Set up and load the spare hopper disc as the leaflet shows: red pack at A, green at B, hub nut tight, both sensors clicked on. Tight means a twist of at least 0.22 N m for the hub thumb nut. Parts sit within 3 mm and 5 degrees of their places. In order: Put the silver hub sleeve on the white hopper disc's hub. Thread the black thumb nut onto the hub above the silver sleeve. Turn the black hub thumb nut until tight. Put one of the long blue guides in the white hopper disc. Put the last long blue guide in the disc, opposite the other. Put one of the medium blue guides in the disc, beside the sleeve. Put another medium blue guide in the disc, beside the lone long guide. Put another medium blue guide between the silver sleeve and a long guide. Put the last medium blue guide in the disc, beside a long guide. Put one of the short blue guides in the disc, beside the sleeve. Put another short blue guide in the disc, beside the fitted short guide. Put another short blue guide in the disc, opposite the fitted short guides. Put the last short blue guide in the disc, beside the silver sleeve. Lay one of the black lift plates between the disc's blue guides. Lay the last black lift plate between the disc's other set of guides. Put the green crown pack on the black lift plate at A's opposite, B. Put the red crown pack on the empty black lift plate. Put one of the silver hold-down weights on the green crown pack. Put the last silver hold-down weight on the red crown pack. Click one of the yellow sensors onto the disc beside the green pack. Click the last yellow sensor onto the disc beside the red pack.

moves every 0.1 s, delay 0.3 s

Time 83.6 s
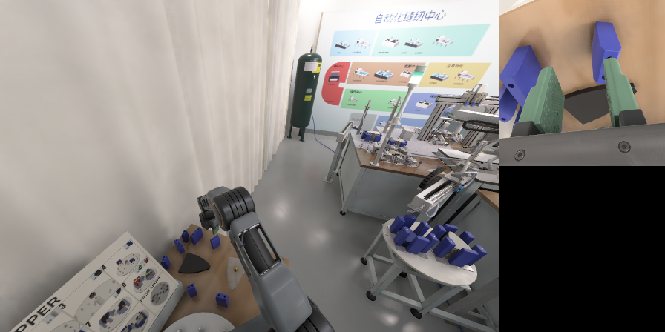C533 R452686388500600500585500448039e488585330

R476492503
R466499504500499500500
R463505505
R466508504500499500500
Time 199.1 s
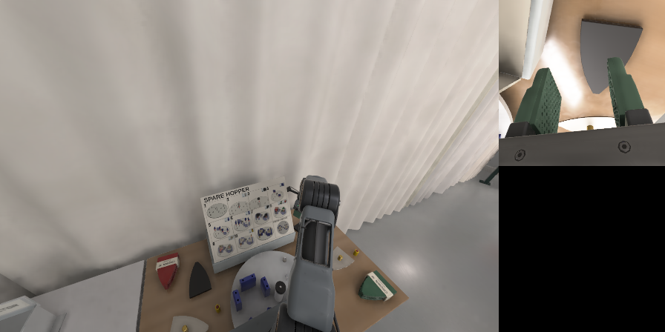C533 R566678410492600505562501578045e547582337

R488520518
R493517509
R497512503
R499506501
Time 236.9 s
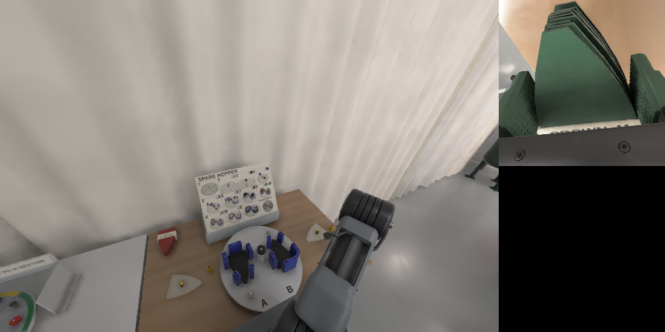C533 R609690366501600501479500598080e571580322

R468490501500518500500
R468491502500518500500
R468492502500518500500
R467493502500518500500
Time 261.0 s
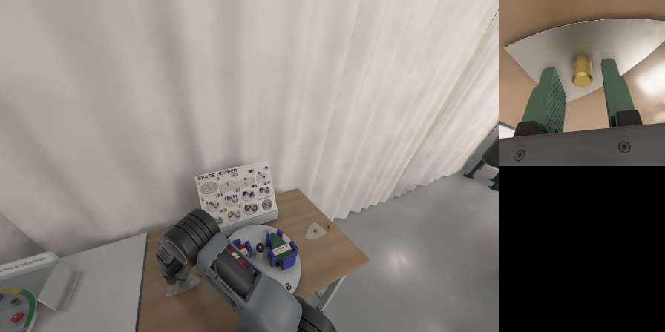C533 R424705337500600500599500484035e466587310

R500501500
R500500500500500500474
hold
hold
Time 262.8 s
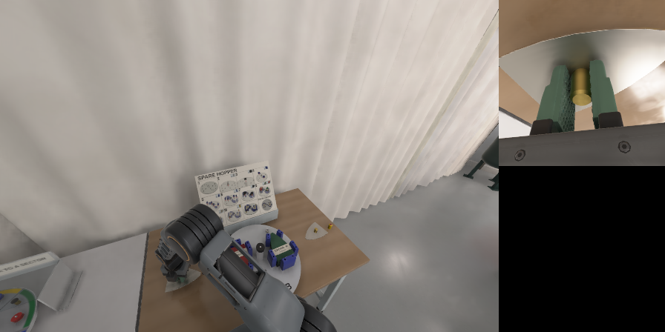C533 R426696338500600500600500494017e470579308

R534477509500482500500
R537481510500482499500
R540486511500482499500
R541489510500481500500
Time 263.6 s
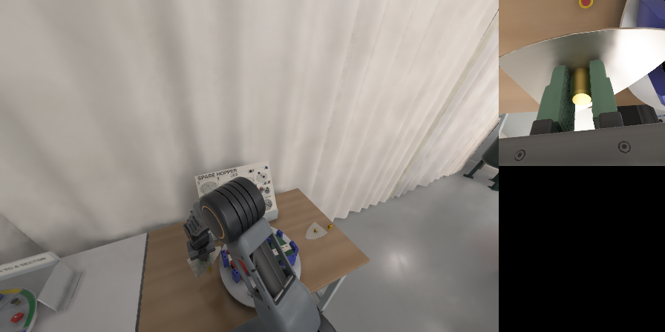C533 R455674345499600499588501548017e492559306

R542497513500482500500
R543498512500482500500
R543499512500482499500
R543500512500482499500
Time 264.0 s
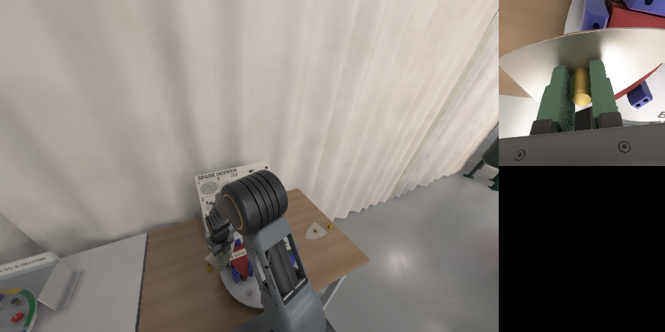C533 R473672350500600500571501570017e502555307

R543499511500482500500
R543499511500482500500
R543499511501481499500
R543499512501481499500
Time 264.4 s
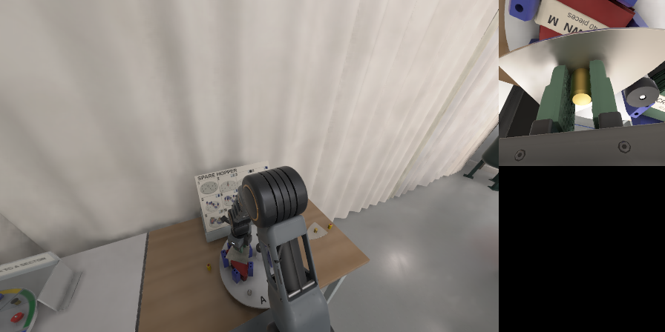C533 R492672355500600499549501587017e511553309

R543500512500482500500
R543501512500482500500
R542503511500482499500
R539505510500483499500
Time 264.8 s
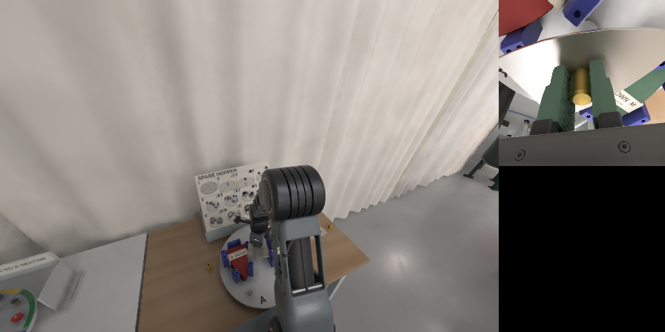C533 R511671360500600500522500597017e519553310

R532510509500487499500
R524514507500492500500
R513515504500496500500
R504513502
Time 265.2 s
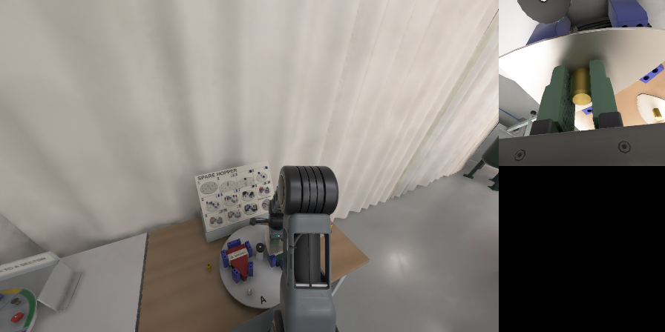C533 R529673364500600499495501600017e527555314

R500507501
hold
hold
hold
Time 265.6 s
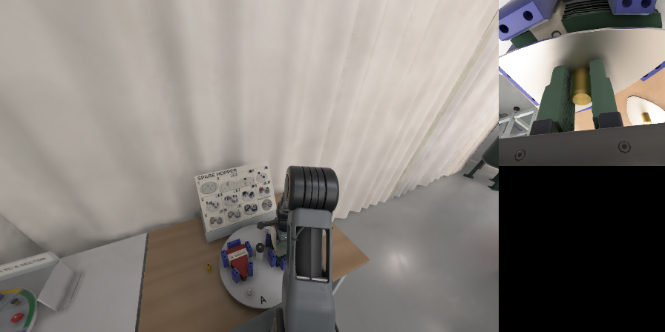C533 R536679366500600499487501599017e531559319

R500500499
R501501498
R501503499
R500505500
R500505500
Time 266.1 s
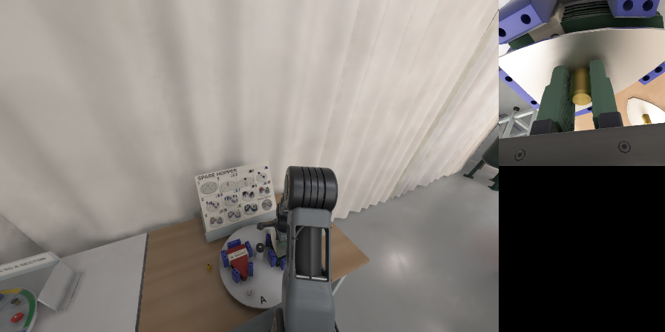C533 R536680366500600499487501599017e531559320

R500504500
R500504499
R500505499
R500505500
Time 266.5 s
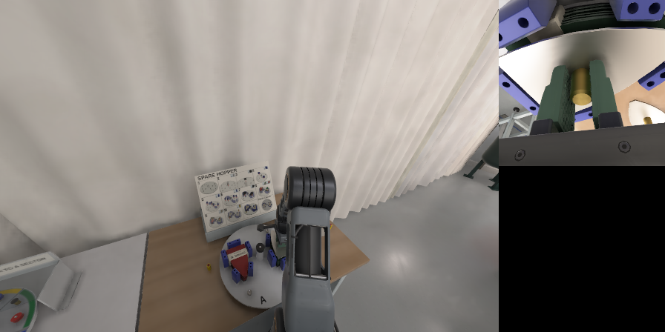C533 R536682366500600499487501599017e531560321

R500505500
R499505500
R499504500
R500504500
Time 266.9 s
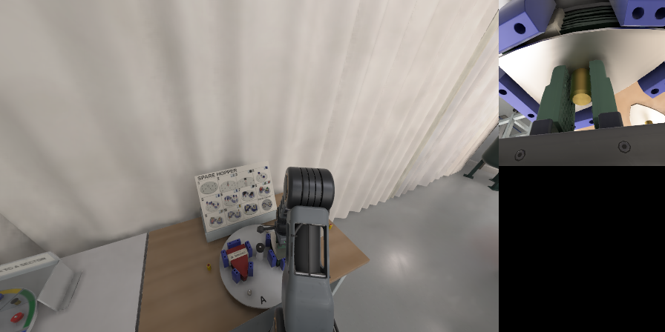C533 R536685366500600499487501599017e531562323

R501505499
R500499500
hold
hold
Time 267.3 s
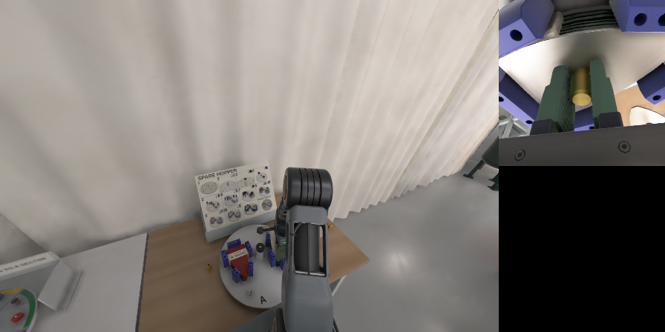C533 R536686366500600500487500599017e531563324

hold
hold
hold
R501499500
R502500500500500500514
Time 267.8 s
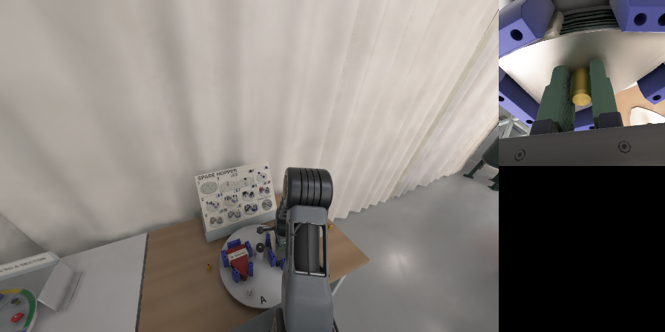C533 R536686366500600500487500599017e531563324

R501500500500500500513
hold
hold
hold
hold
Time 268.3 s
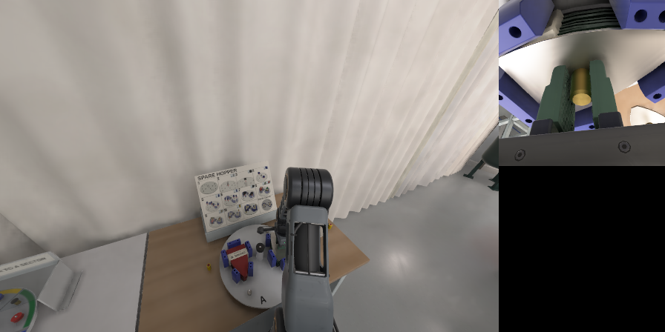C533 R536686366500600500487500599022e531563324

R500498500
R500488500
R502478501500500500504
R511474505500501500500
R521476511500503500500
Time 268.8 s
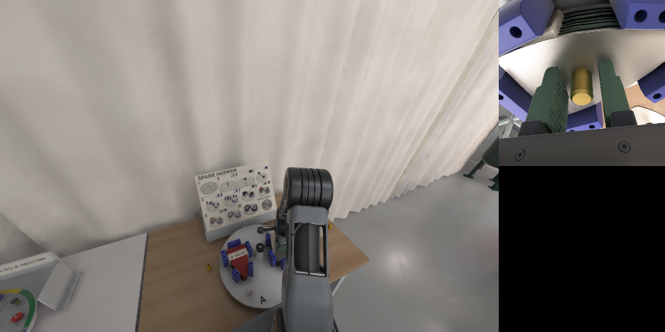C533 R536686366500600500487500599030e531563324

R532491520500505500500
R540508526500506500500
R544518528500507500500
R545520527500507500500
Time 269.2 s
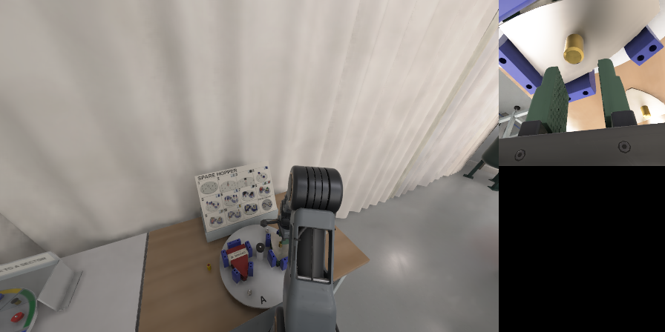C533 R541676369500600500489500599030e533558318

R544520527500507500500
R544520527500507499500
R544520527500507499500
R544519527501507499500
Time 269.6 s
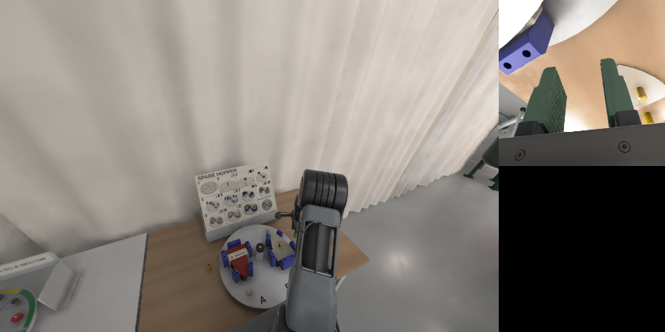C533 R560681380499600500499500600034e543568327

R542519526501507499500
R539519523500506499500
R531518518500505500500
R523518515501504500500
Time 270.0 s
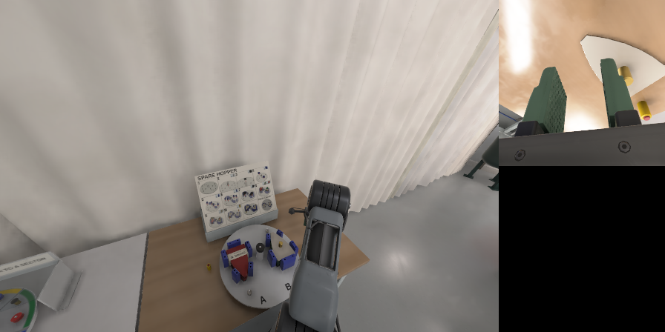C533 R579690392500600499510501599034e554583335

R514516509501503499500
R506512504
R502507502
hold
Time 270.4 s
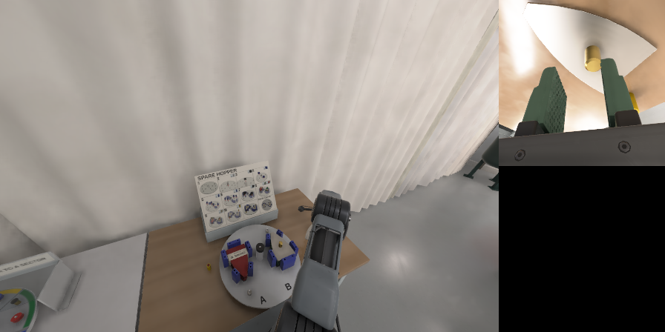C533 R593698400499600499518501598034e561600339

hold
hold
R499505501
R499511502
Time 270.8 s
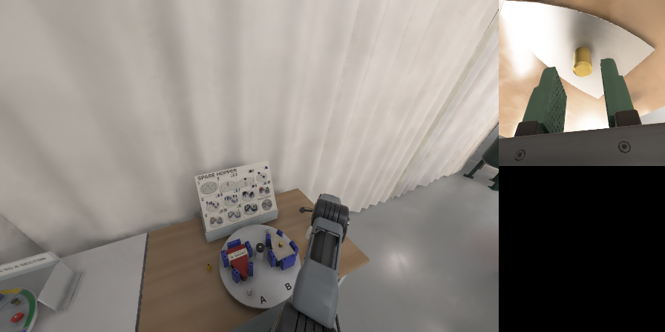C533 R595701402500600500519500598034e562604339

R499515501
R499514500
R500512500
R500508500
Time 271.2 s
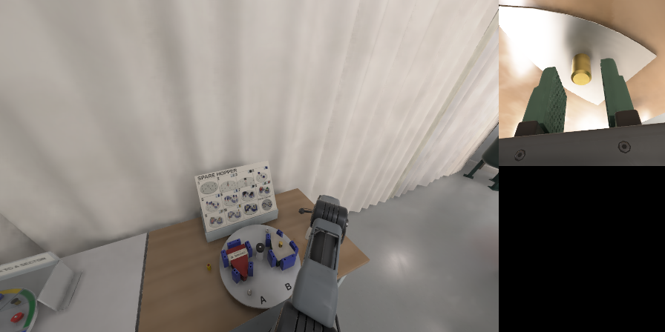C533 R595704402500600500519500598034e562606340

R500504500
hold
hold
R500500500500500500475
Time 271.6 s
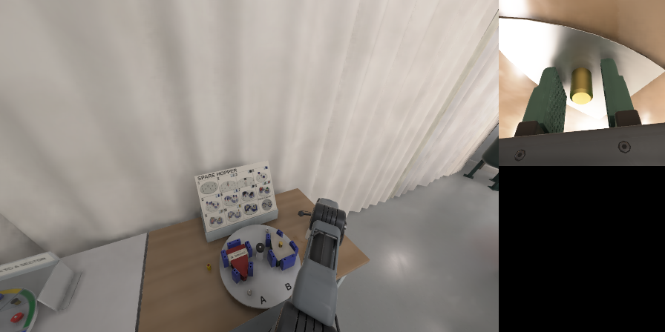C533 R595709402500600500519500598034e562611340

hold
hold
hold
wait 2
R500498500
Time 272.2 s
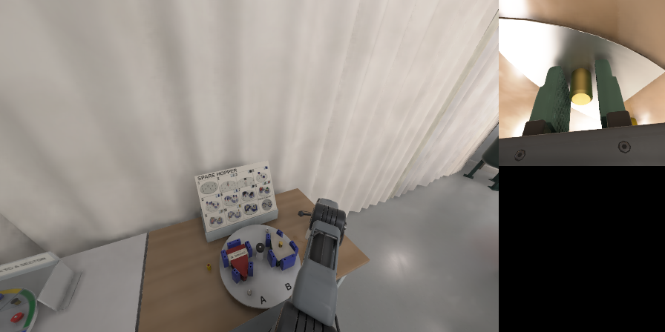C533 R595709402500600500519500598021e562611340

R500489500
R499476500500499500500
R495462499500494500500
R489454496500490500500
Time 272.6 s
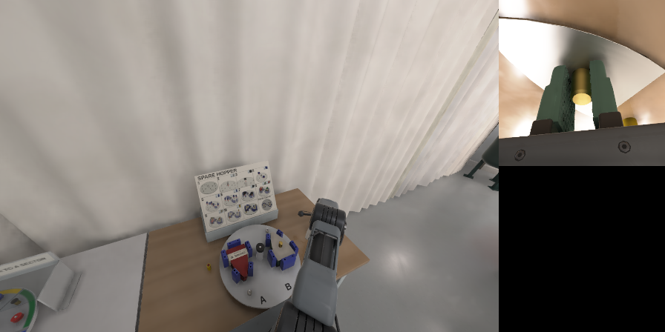C533 R595709402500600499519501598018e562611340

R480453492500487500500
R472456487500485500500
R465462483499484501500
R460470481499483501500
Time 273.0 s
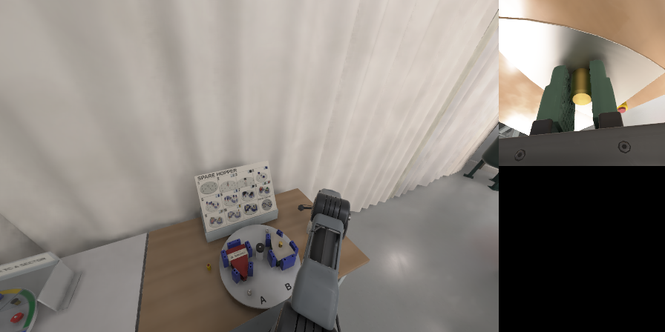C533 R591692401501600500509500600018e560597338

R456478480500483500500
R453484480500484500500
R451488479499484500500
R451491477499484500500
